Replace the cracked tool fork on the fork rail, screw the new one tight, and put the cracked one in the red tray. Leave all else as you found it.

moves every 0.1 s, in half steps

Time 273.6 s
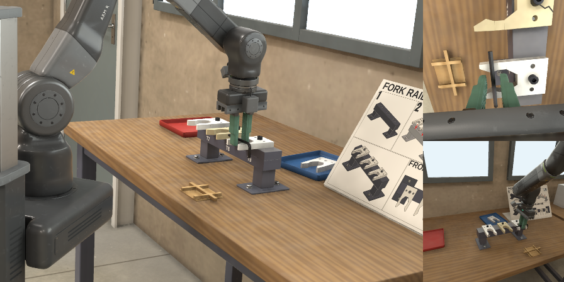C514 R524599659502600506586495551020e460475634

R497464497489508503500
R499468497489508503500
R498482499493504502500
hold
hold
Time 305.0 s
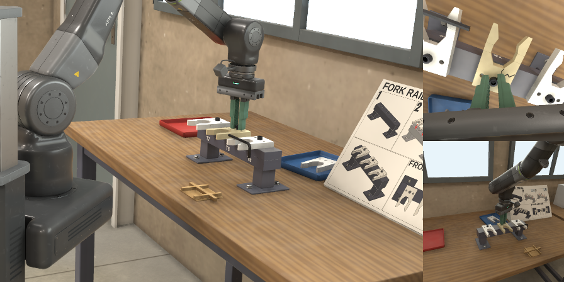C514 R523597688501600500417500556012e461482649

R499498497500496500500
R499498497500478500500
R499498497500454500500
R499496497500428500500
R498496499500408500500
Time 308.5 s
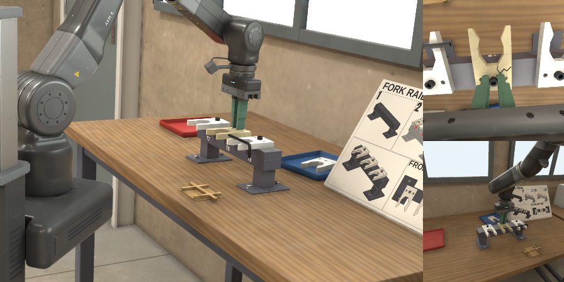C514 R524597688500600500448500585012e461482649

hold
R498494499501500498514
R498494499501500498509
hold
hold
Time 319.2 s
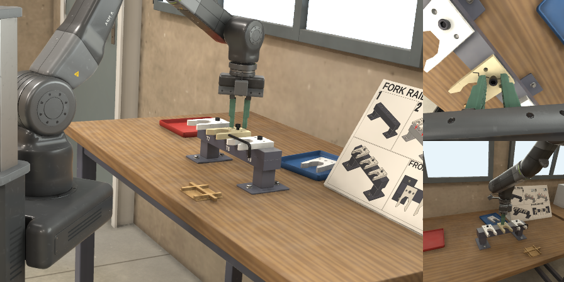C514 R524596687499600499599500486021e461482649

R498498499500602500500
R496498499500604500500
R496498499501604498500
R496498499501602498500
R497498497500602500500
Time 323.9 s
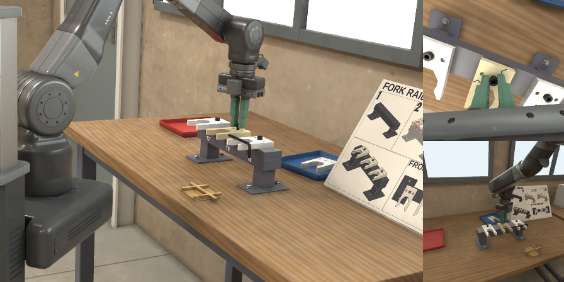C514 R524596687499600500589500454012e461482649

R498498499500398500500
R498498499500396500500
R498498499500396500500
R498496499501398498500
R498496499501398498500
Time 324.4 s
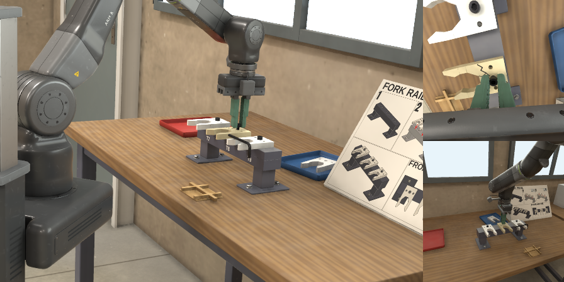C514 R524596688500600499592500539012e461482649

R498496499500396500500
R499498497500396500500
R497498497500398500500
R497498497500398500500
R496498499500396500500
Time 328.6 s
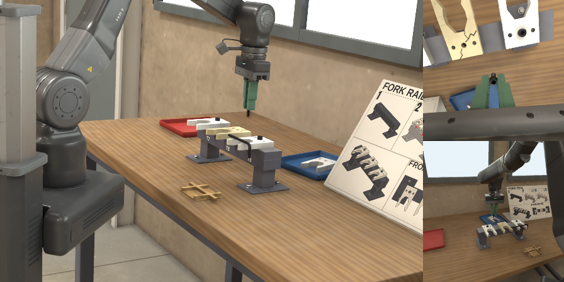C514 R531587704500600500465500594012e465480662

R536504505501562498500
R536506505501562498500
R536504505501564498500
R537504504500564500500
R537504504500564500500
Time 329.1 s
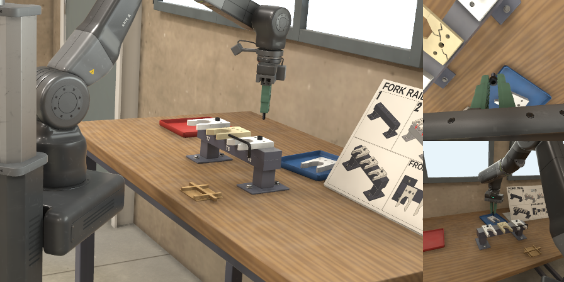C514 R542589706500600500524500597012e472486665

R538506506498564499500
R540506507499564497500
R540506507501564498500
R542508505500564500500
R544512508500562500500
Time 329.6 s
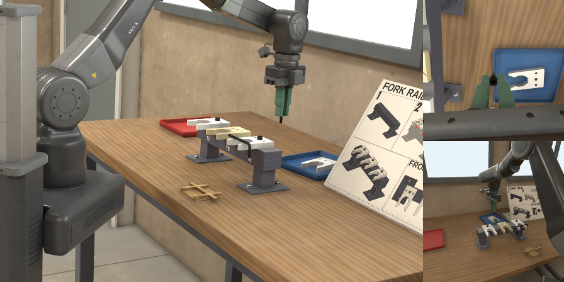C514 R554591708500600499576501566012e480493669

R546516509501562498500
R548516507501564498500
R551518506500564500500
R553522507500564500500
R551526506501564498500
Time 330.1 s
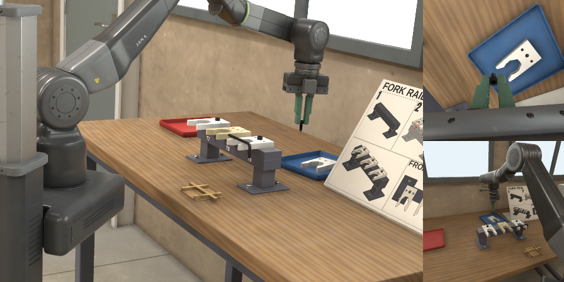C514 R568597710499600499599501511012e490505673

R551528504501564498500
R549530505501564498500
R547536509501564498500
R542544512500562500500
R537550510500560500500
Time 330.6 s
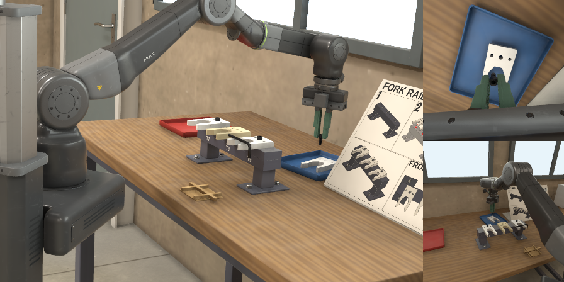C514 R582607713499600499588500452012e501522676

R525546506501546498500
R512536502501528498500
R502518501501514498500
R500504500
hold
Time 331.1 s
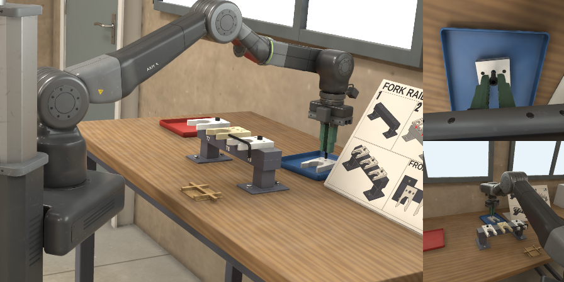C514 R586615714500600499573500432012e504530678

hold
R498500499
R498504499
R498504499
R499504497
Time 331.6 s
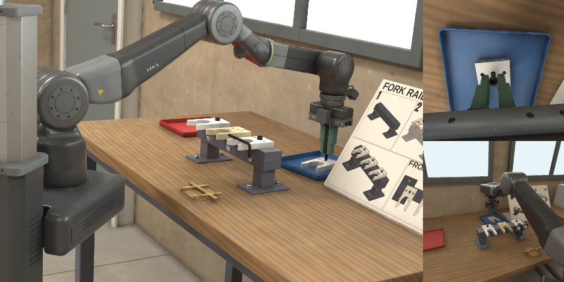C514 R586616714500600499573500432012e504531678

hold
hold
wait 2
R496498501
hold
R496500499
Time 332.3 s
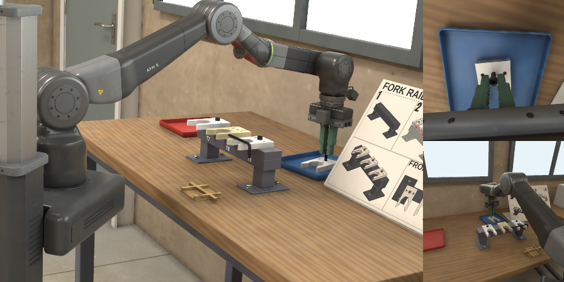C514 R586617714500600499573500432012e504531678

R499500497
R499502497
hold
hold
hold
R498500499
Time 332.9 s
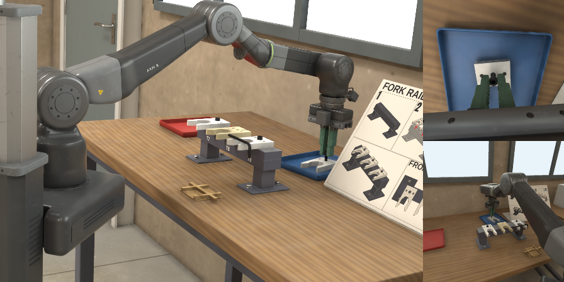C514 R586618714500600499573500432012e504531678

R498504499
R498508499
R496508499
R496506499
R498502499500500500514
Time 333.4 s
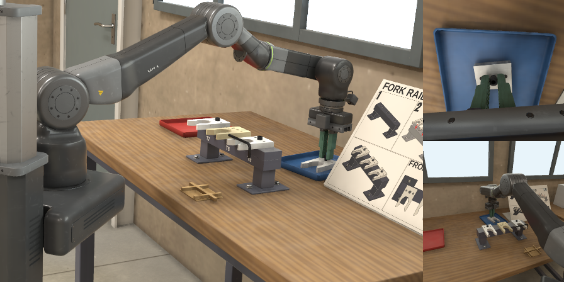C514 R586620714500600499573500432012e505532678

R498500499500500500513
hold
hold
hold
hold
hold
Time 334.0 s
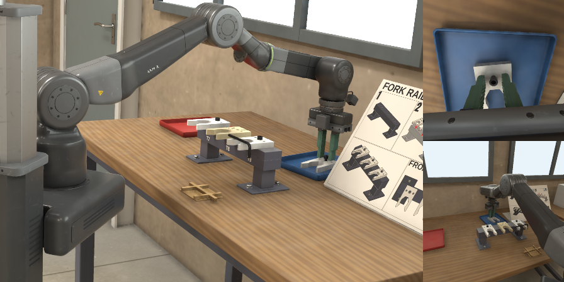C514 R586620714500600499573500432025e505533679

hold
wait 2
R499480497500500500504
R497462497500500500514
R487444494500502500500
R472436489500504500522
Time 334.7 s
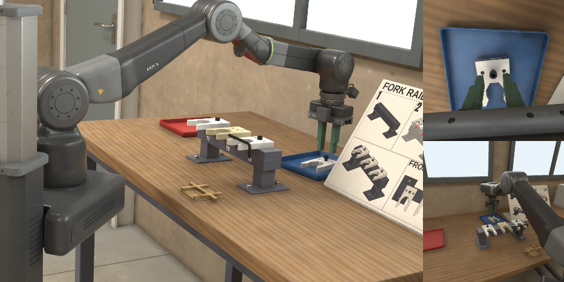C514 R585613713499600499573500432038e503528678

R452440484500506500500
R437450479500508500506
R432458478500508500500
R432464476500508500505
R432470476499510502500
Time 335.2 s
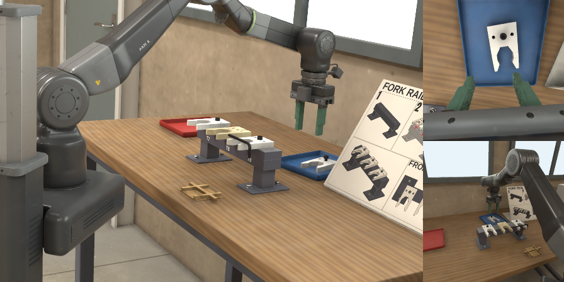C514 R571601709500600500569500427058e492506672

R431472473499510502506
R429474473500510500500
R429474473500510500505
R430474471500510500500
R430474471500508500505
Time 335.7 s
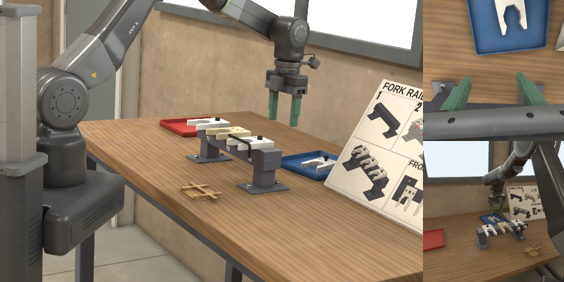C514 R553595701500600500562500421069e478490665

R428476470499508502500
R430480471499508502500
R430486469500510500500
R429494466500508500500
R432506465500506500500
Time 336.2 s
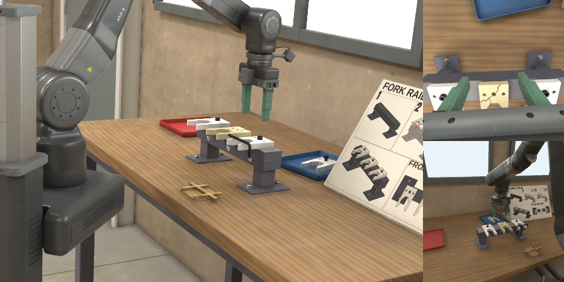C514 R532590692500600500554500416074e465478657

R437516467499506502503
R451522471
R467520479500502500500
R483512488500502500500
hold
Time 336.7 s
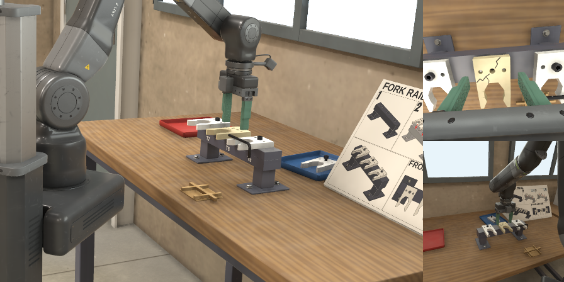C514 R521595686499600500551500414074e460475654

R496500499
hold
hold
R498498499
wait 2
R499510502500500500496
R501520503500500500492
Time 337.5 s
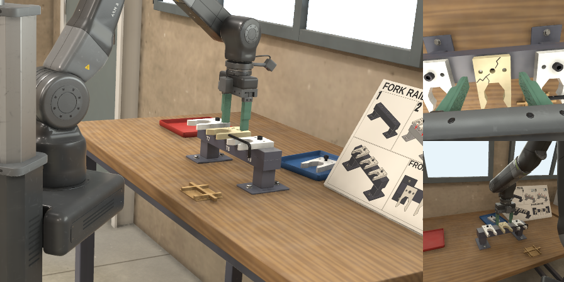C514 R521596686499600500551500414077e460476655

R499524502
R497520501
R498512499
hold
hold
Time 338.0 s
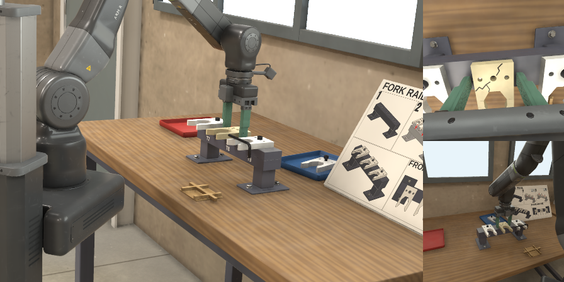C514 R522600686499600500551500414069e463477657

R498498499501500498460
R498498499501500498460
R498498499500500500490
R498498499500500500490
R498498499500500500490
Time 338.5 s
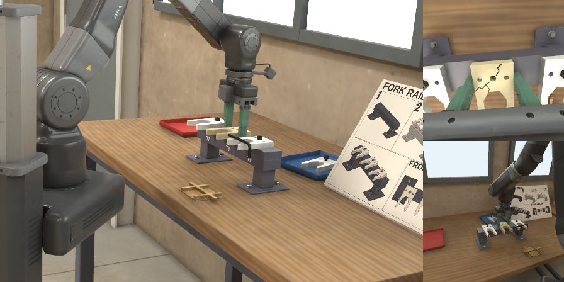C514 R522600686499600500551500414057e463477657

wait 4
R496496499
R496494499
R496492499
R499490497
R499486497
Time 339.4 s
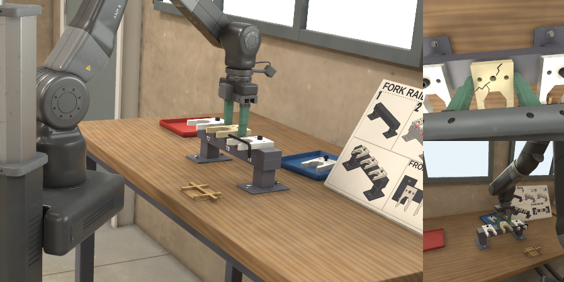C514 R522599686499600500551500414057e462477656

R499484497
R496482499
R496480499
R497478501
R497480501
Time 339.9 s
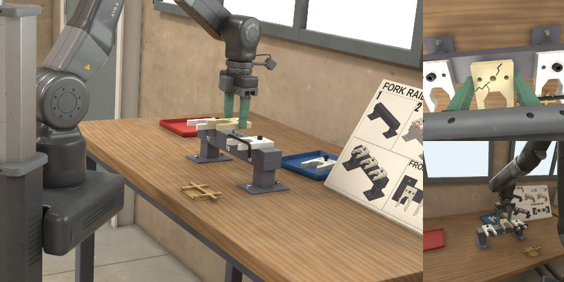C514 R522595686499600500551500414057e460475654

R498486499
hold
hold
hold
R489490513
R480482529
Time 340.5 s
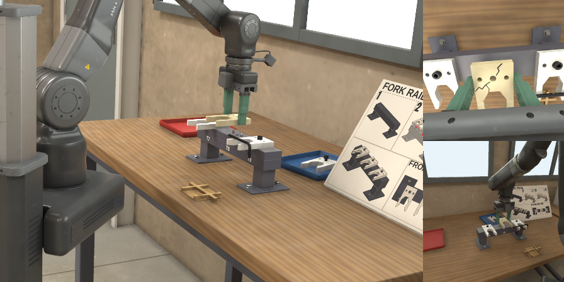C514 R520592688499600500551500414057e458475654

R471476549
R466478565
R467488575
R469498582
R468502584
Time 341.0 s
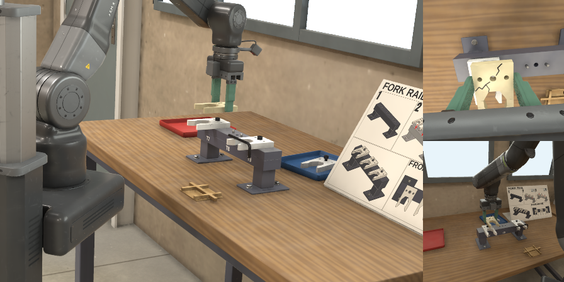C514 R512589708499600499551500414057e454475660

R469502582
R473502582
R477502583
R479502584
R480502582
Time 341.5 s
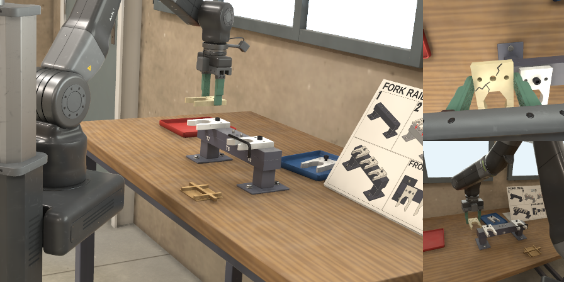C514 R506590729499600499551500414057e453481673

R482502580
R488502582
R490508583
R490516583
R490520583
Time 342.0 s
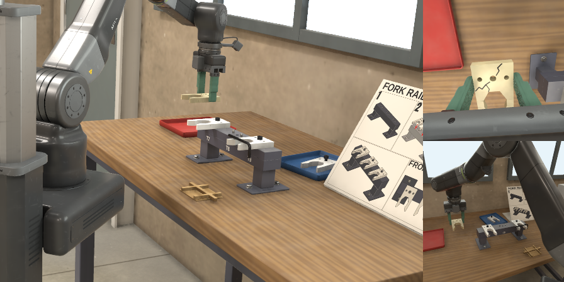C514 R502593754499600499551500414057e453491687

R492520582
R493522580
R495528578
R496538577
R497544575
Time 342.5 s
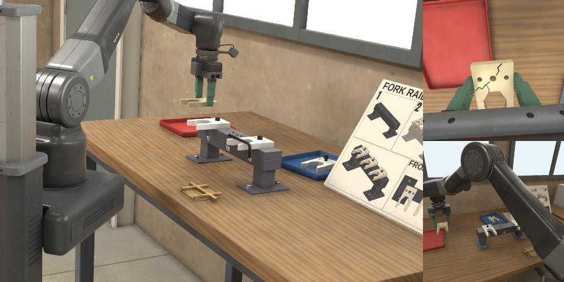C514 R501602776499600499551500414057e454507702

R495548572
R493550565
R493558554
R493564542
R495556528
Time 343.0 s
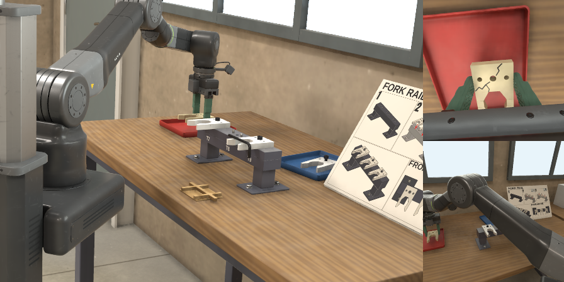C514 R499618792499600499551500414057e455529715

R497544516
R499530504
R499522497
R499510496
hold
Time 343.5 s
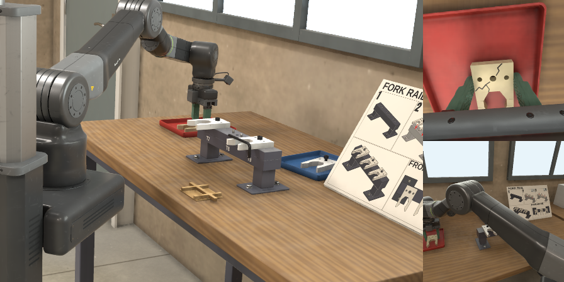C514 R499624793499600500551500414057e455535717

hold
hold
hold
R501498498
hold
hold
hold
R499498497500500500518
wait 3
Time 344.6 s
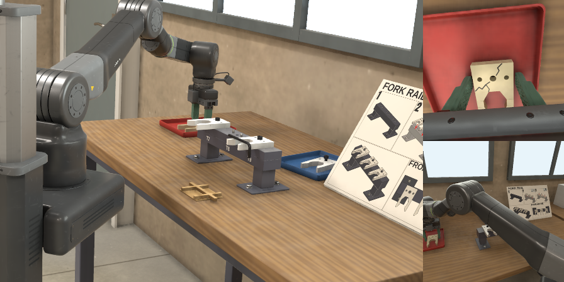C514 R499624793499600500551500414065e456535717

hold
hold
R499492497
R501482498
R501464496
R501448492
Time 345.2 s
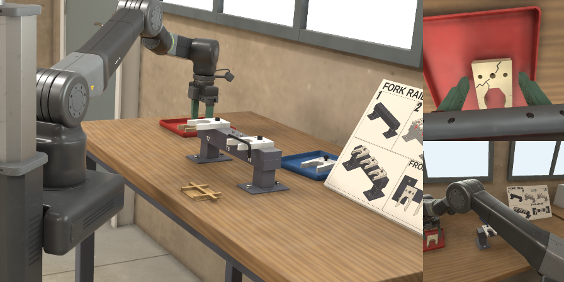C514 R500621793499600500551500414075e455533717

R501452492
hold
R499496497
hold
hold
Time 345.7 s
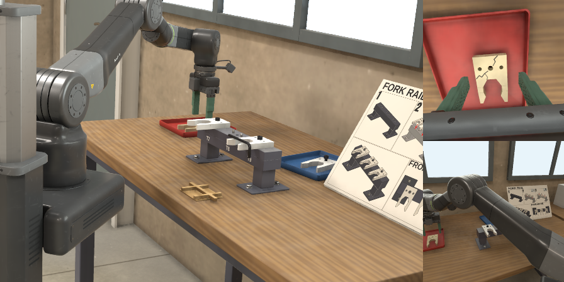C514 R500615792499600499551500414075e455529715

R515492486
R533486471500498500500
R554478452500494500500
R566476440500494500500
R572476435500494500500
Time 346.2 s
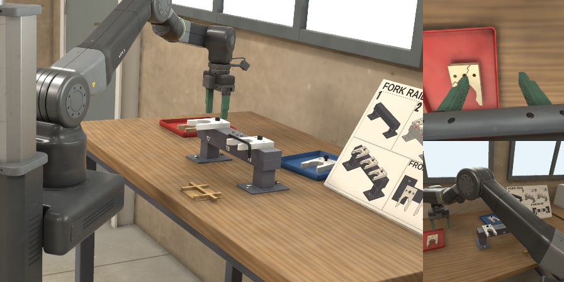C514 R513610781499600500554500416075e461524710

R572478433500492500500
R570484433500492500500
R571490431500494500500
R571492431500494500500
R572494429501492498500
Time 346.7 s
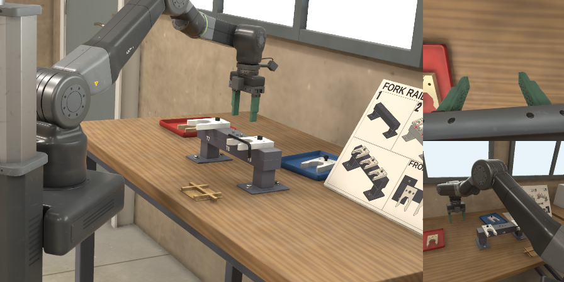C514 R531607765499600500559501420075e472518701

R570498428499492497500
R567498429498494499500
R563500428500494500500
R564500426500492500500
R565502424500492500500
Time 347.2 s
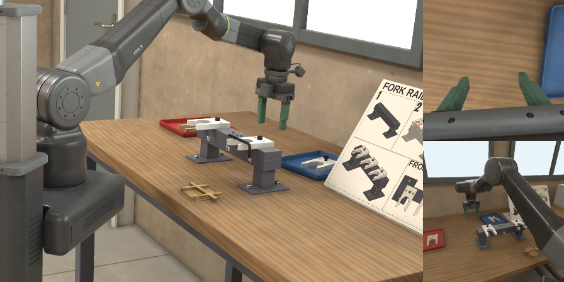C514 R552608744499600500566500425075e482516692

R565506424500492500500
R565506424500492500500
R566502427499492497500
R565502429499494497500
R565508431500494500500
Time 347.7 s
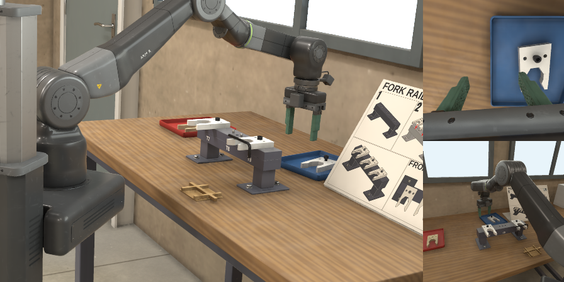C514 R569609726499600499570500429075e493519683

R565524435500494500500
R560536444500494500500
R543540459
R528534473501498498500
R513518485
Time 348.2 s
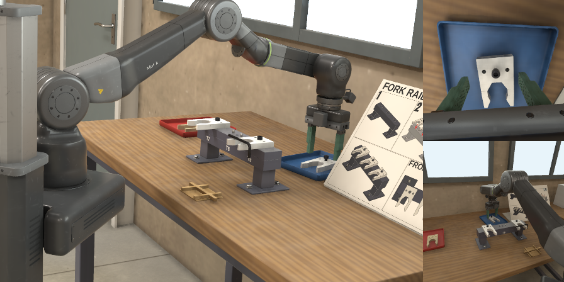C514 R583618713499600500573501432075e504529678

R502504494
hold
hold
hold
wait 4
R498506499500500500497
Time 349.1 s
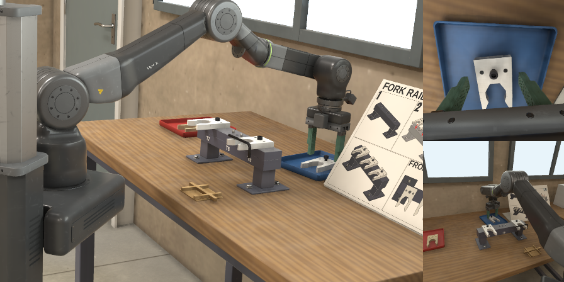C514 R584619712499600500574500432075e504529678

R499516497500500500493
R499522497
R498522499
hold
R498502499
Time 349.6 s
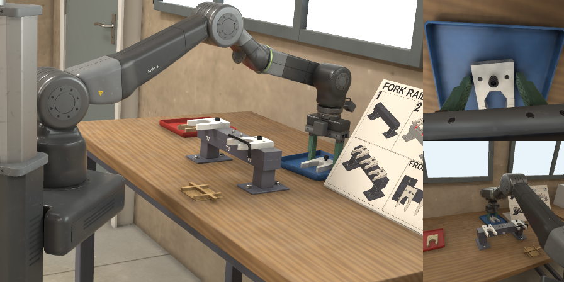C514 R584624712499600500574500432068e505532678

R499496497500500500460
R497498497500500500460
R496498499500500500490
R496498499500500500490
R498498499500500500490
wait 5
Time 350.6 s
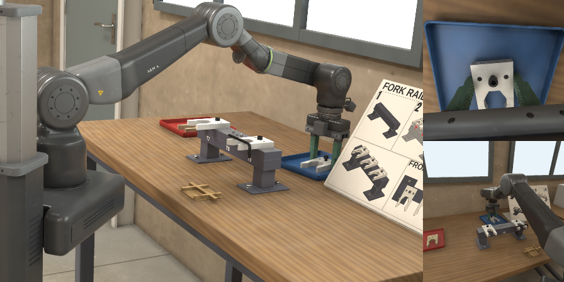C514 R584624712499600500574501432057e505532678

R498486499
R496470499
R495452496
R491444495
R484440492500502500500
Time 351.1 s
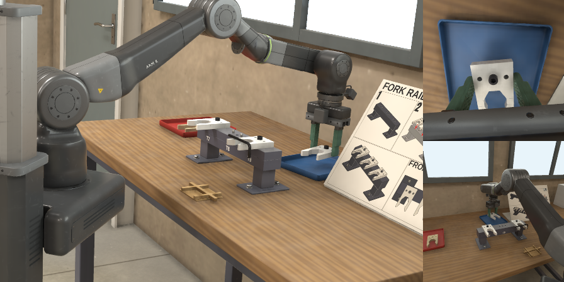C514 R583614712499600500573500432057e503527677

R473442491500504500500
R468446489500506500500
R465450486500506500500
R461454485500506500500
R457456484500508500500
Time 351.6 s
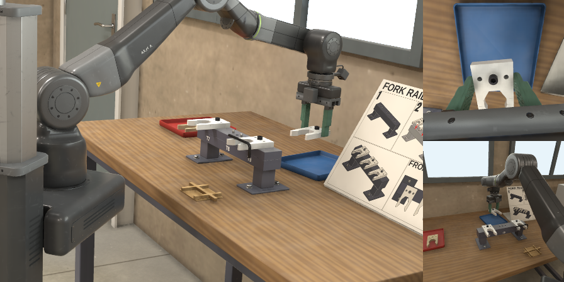C514 R574601709499600500569500428057e496512673

R454460485500508500500
R452464484500508500500
R449468483500508500500
R447470481499508502500
R446476480499508502500
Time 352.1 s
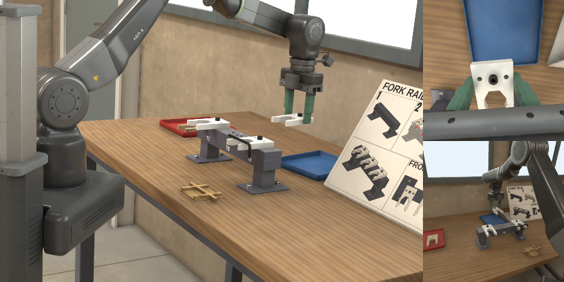C514 R561593704499600500564501423057e486498668

R444484478500508500500
R442488477498508499500
R445488476498506499500
R445490476500506500500
R443490475500508500500
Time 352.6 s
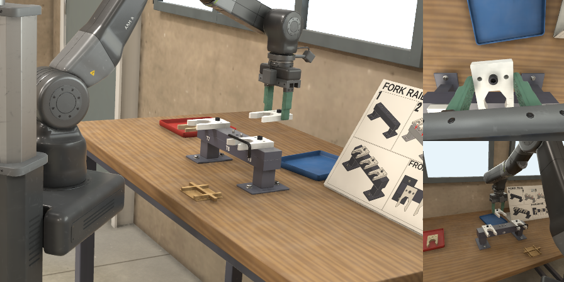C514 R547590698500600500558500419057e475487663

R443490475500508500500
R443492475500506500500
R444496473499506502500
R444498473
R444500473500504500500
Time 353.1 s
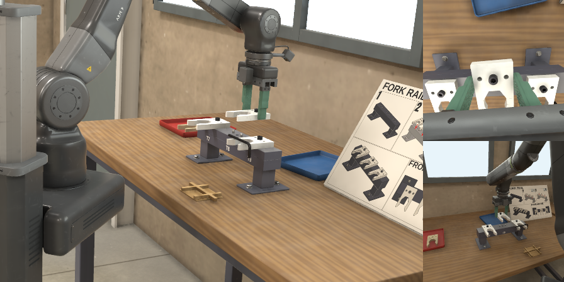C514 R533589691499600499554500416057e465479657

R444504473500504500500
R449516475500504500500
R458526480
R474528489500502500500
R488526498
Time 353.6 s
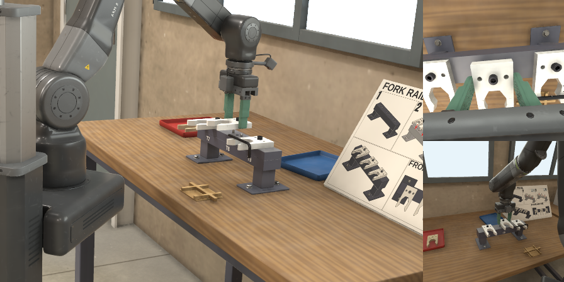C514 R521595686500600500551500414057e460475654

R497516501
R498504499
hold
hold
R498500499
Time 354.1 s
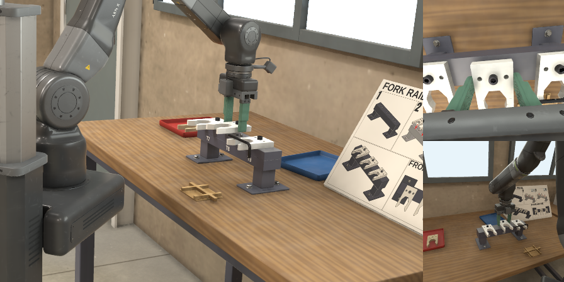C514 R521597686499600500551500414057e461476655

R498504499
hold
R498502499
hold
R498502499
